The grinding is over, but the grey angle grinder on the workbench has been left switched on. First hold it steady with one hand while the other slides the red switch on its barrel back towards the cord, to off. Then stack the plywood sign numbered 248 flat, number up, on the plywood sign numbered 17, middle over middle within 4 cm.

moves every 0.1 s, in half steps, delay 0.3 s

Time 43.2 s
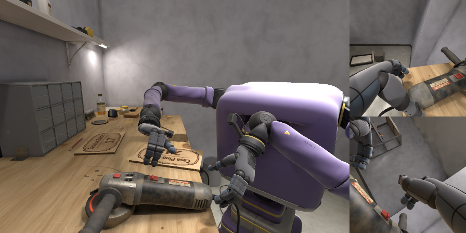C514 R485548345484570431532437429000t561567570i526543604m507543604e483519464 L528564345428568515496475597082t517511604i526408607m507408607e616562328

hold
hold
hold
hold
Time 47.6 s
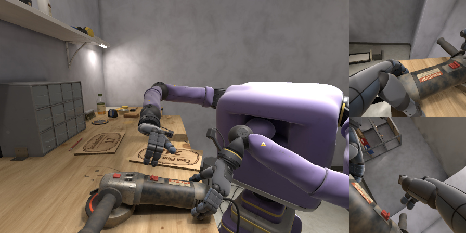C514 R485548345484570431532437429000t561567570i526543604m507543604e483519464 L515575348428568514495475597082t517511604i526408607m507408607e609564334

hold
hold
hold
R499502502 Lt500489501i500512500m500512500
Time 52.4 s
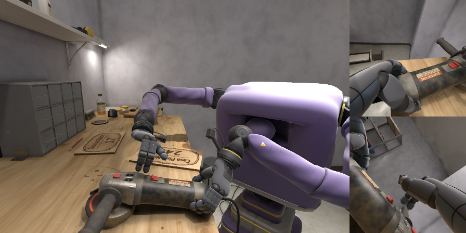C514 R480553346485571431533438429000t561567570i526543604m507543604e483522465 L515575348428568514495475597055t517494606i526423607m507423607e609564334

hold
hold
hold
hold
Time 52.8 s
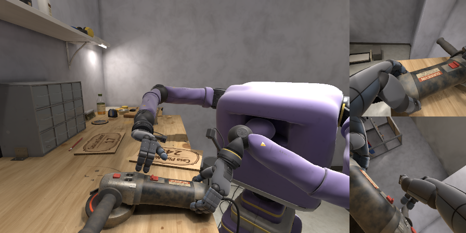C514 R480553346485571431533438429000t561567570i526543604m507543604e483522465 L515575348428568514495475597055t517494606i526423607m507423607e609564334

hold
hold
hold
hold
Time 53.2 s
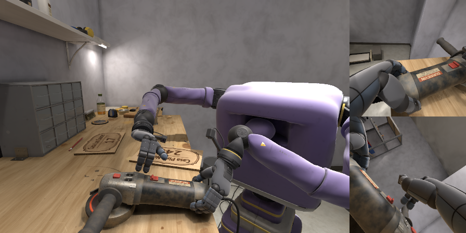C514 R480553346485571431533438429000t561567570i526543604m507543604e483522465 L515575348428568514495475597055t517494606i526423607m507423607e609564334

hold
hold
hold
hold
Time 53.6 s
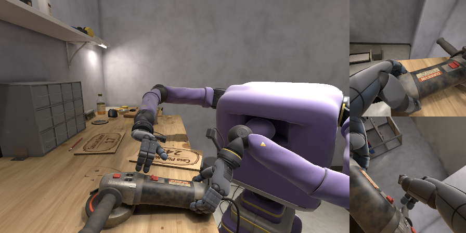C514 R480553346485571431533438429000t561567570i526543604m507543604e483522465 L515575348428568514495475597055t517494606i526423607m507423607e609564334

R503500499
R502504501
R502508501
R502508501500502500500
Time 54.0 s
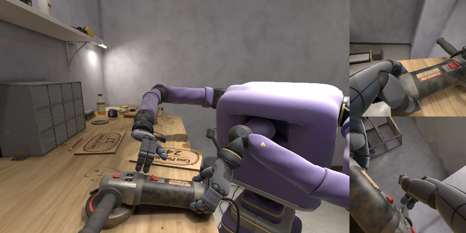C514 R480553346485571431533438429000t561567570i526543604m507543604e483522465 L515575348428568514495475597055t517494606i526423607m507423607e609564334

R500508500
R499508502500500500500
R499508502
R502506501
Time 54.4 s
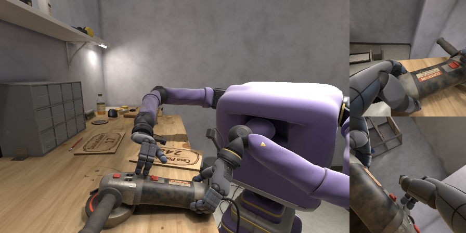C514 R479555346485571431532438429000t561567570i526543604m507543604e483523465 L515575348428568514495475597055t517494606i526423607m507423607e609564334

R502508501
R502510501
R504496501i500499500m500499500
Ri500498500m500497500
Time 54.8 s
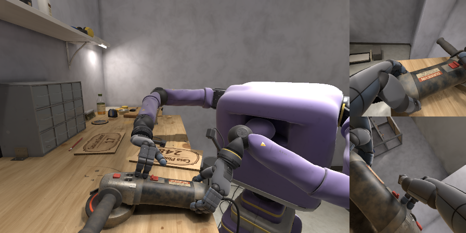C514 R479557346485571431532437429000t561567570i526544604m507544604e482525465 L515575348428568514495475597055t517494606i526423607m507423607e609564334

R503496499m500496499
Rm500499500
Ri500501499
Rm500501499
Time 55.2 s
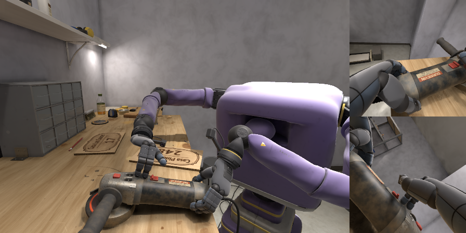C514 R479557347485571431532437429000t561567570i526543604m507543604e482525465 L515575348428568514495475597055t517494606i526423607m507423607e609564334

R506500500i500502499
R515500501i500502500
R518498502
R518498502i500501501m500499500
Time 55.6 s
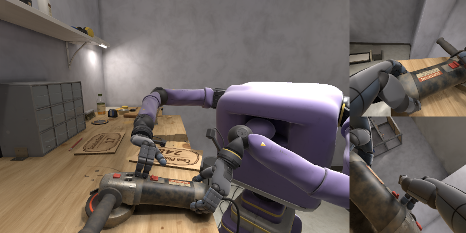C514 R479557346485571431532438429000t561567570i526543603m507543603e482525465 L515575348428568514495475597055t517494606i526423607m507423607e609564334

R518498502i500500501m500499501 Lt503469495
R516500502i500499502m500498501
R513500500m500497501
hold
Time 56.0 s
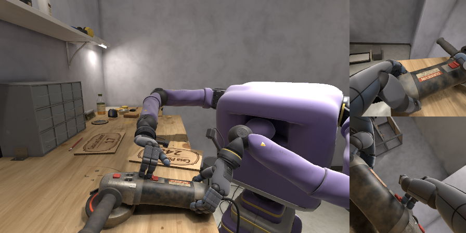C514 R481557347484571431532438429000t561567570i526544603m507544603e482526465 L515575348428568514495475597055t517494606i526423607m507423607e609564334

Ri500500499m500498499
Ri500500498m500498497
Ri500502498m500500497
Ri500503498
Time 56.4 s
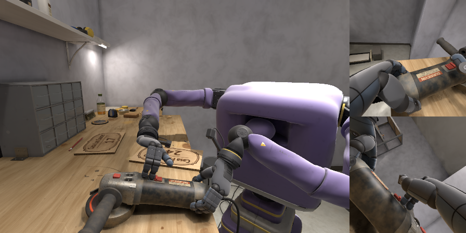C514 R483557347485571431532437429000t561567570i526543605m507543605e482527466 L515575348428568514495475597055t517494606i526423607m507423607e609564334

Rm500500498
Ri500502500m500499499
R504494499i500501501m500499501
R504484499i500500502
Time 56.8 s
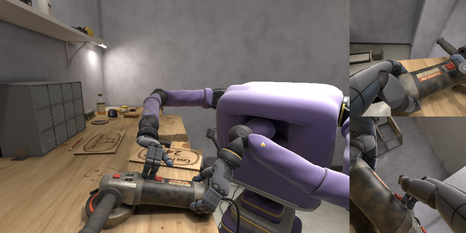C514 R483558347485571431532438429000t561567570i526544602m507544602e482527466 L515575348428568514495475597055t517494606i526423607m507423607e609564334

R504470499m500499501
R507452498i500499501
R511438498
R516432497
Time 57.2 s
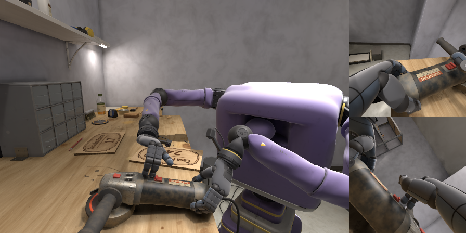C514 R483556347485571431532438429000t561567570i526544603m507544603e482526465 L515575348428568514495475597055t517494606i526423607m507423607e609564334

R513438498
R509460499
hold
hold
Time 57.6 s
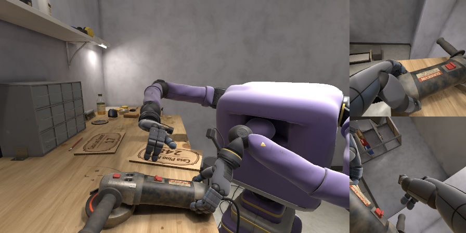C514 R485543346485571431532437429000t561567570i526543603m507543603e483516465 L515575348428568514495475597055t517494606i526423607m507423607e609564334

hold
hold
hold
hold
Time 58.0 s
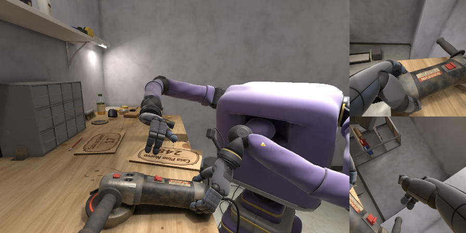C514 R486540346485571431532437429000t561567570i526543603m507543603e484511465 L515575348428568514495475597055t517494606i526423607m507423607e609564334

hold
hold
hold
hold
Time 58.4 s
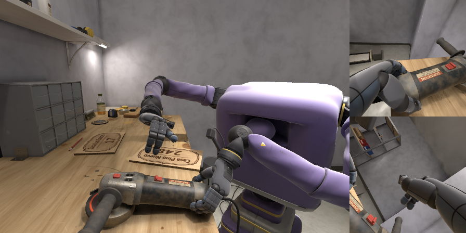C514 R486540346485571431532437429000t561567570i526543603m507543603e484511465 L515575348428568514495475597055t517494606i526423607m507423607e609564334

hold
hold
hold
hold
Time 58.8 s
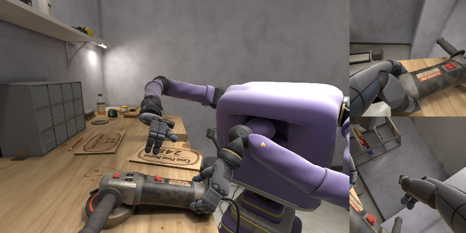C514 R486540346485571431532437429000t561567570i526543603m507543603e484511465 L515575348428568514495475597055t517494606i526423607m507423607e609564334

R504496501
hold
hold
hold
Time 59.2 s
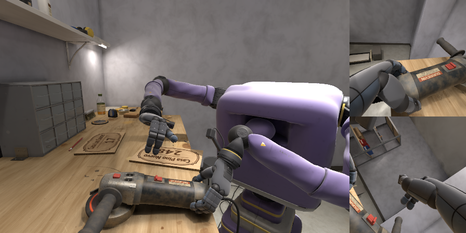C514 R486540346485571431532437429000t561567570i526543603m507543603e484511465 L515575348428568514495475597055t517494606i526423607m507423607e609564334

hold
hold
R502486511t499487513i500521503m500519503 Lt502483499i500513499m500507500
R500474523t490467528i500532503m500532503 Lt500498500i500501500m500501500
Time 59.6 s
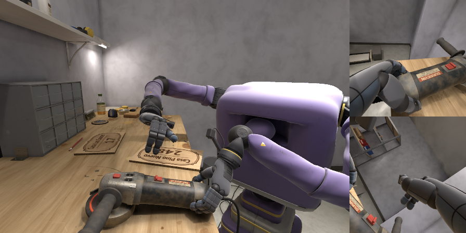C514 R486540346485571431532437429000t561567570i526543603m507543603e484511465 L515575348428568514495475597055t517494606i526423607m507423607e609564334

R499472534t468444535i500537503m500537503 L504494499t500502500i500498500m500498500
R500478536t460439523i500532500m500526501 L506494500t500503500i500496500m500496500
R502486524t465455507m500519499 L506494500t500509500i500491500m500491500
R503494510t480474497m500510499 Lt501516498i500487500m500486500
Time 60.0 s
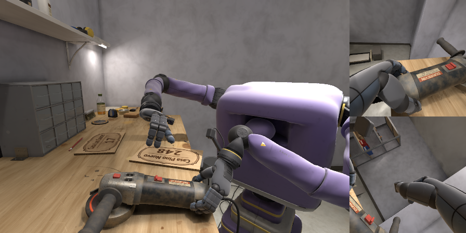C514 R486537349485571431532437429005t558546590i526567607m507567607e484509468 L515575348428568514495475597058t517496606i526422607m507422607e609564334

R502498501 Lt500512498m500489500
Lm500495500
Lt500501500
hold
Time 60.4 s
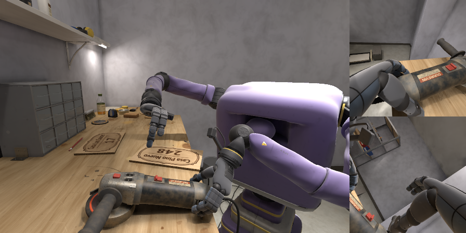C514 R485535354485571431532437429083t519492605i526591607m507591607e485507473 L516574348428568514495475597082t517509605i526411607m507411607e609564334

hold
L503498503
hold
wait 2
R504494501 L502494501
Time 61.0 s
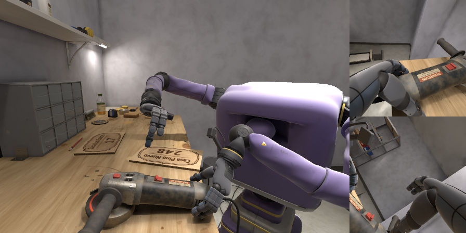C514 R485535354485571431532437429083t517489604i526592607m507592607e485506472 L516575348428568514495475597082t517511604i526408607m507408607e609564334

R504488501e501492496 L502486501e502506513
R504476501e504482495 L504476501e503508527
R506466502e506472496 L504468501499500502500e504500531
R506460502e508466494 L504462499e504488531
R504454501e510458495 L502454501e503478533
R504446501499500502500e513450494 L502446501e501472532
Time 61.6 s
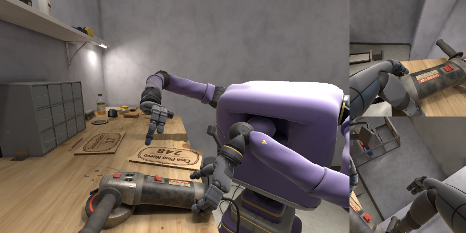C514 R485533354485571431532437429083t517489604i526592607m507592607e486504473 L516572348428568515495474597082t517511604i526408607m507408607e609565337

R502446501e513450494 L504446501e500470530
R502454501e511456493 L504454499e502468524
R502458501e509460493 L502456501e503466522
R504458501e508462494 L502458501e503466522
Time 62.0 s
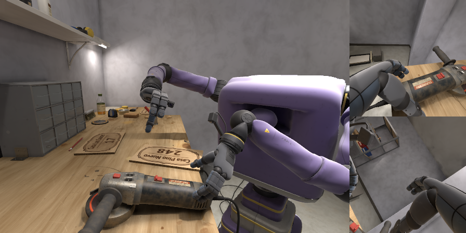C514 R486523354485570431532437429083t517489604i526592607m507592607e488494473 L516562348428568514496475597082t517511604i526408607m507408607e610561343

R504456501e509460493 L502456501e501464522
R504456499e509460493 L502458501e502464520
R504456499e509460493 L502456501e502464520
R503458499e507462492 L503458499e502464518
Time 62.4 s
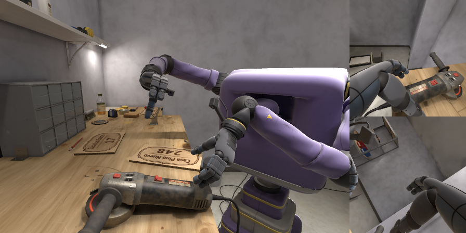C514 R486514354484570431533437429083t517489604i526592607m507592607e490485473 L516553348428568514495475597082t517511604i526408607m507408607e611554349

R502460501e506464494 L504458501e502464518
R504460501e506464494 L504460501e502464518
R504458501e506460494 L503458499e500462517
R504458499e507462492 L503458499e500462517
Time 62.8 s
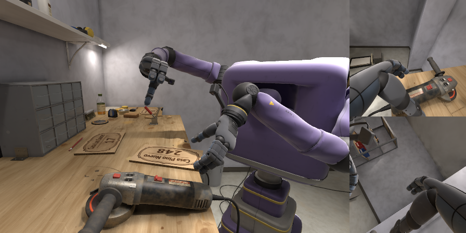C514 R486505354484570431532437429083t517489604i526592607m507592607e492476472 L516544348428568514495475597082t517511604i526408607m507408607e611546353

R503456499e507460492 L504456501e500462517
R502456501e506460494 L504456501e500462517
R504456501e506460494 L503456499e498460516
R504460499e505464493 L503460499e500462517
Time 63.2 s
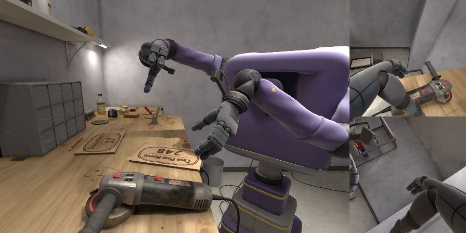C514 R486496354484570431533437429083t517489604i526592607m507592607e493467472 L516535348428568514495475597082t517511604i526408607m507408607e611538357

R503458499e505462493 L502458501e500460519
R503452499500500500500e506456494 L502452501e497458520
R504454501e506458494 L504454501e498460518
R504458501e505462493 L504458499e498462518
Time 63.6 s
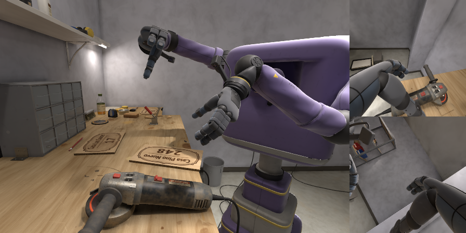C514 R486487354484570431532437429083t517489604i526592607m507592607e494458472 L516527348428568514495475597082t517511604i526408607m507408607e612530360

R504460501e505464493 L503458499e497462520
R503458499e505462493 L503458499e496462524
R503462499e503466492 L504464501e498464525
R504472499e500476494 L504472501e500470523
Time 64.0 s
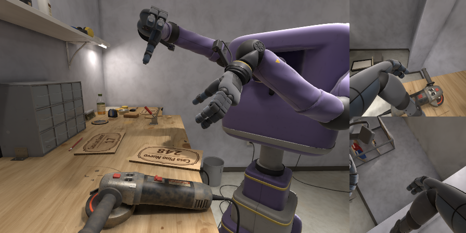C514 R485478354485570431532437429083t517489604i526592607m507592607e496449471 L516518348428568514495475597082t517511604i526408607m507408607e611522365

R504482501e499486496 L504482501e496482524
Re501496496 L503490499e493496519
Le494500511
hold
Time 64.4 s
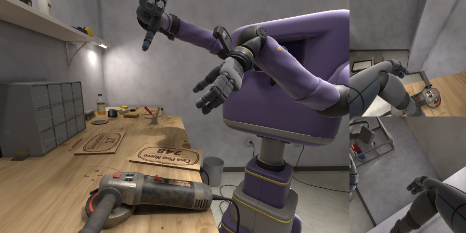C514 R485471354485570431533437429083t517489604i526592607m507592607e496442471 L516510348428568514495475597082t517511604i526408607m507408607e611514370

R504494499500500500500
hold
R504498501
R498514516504504501500
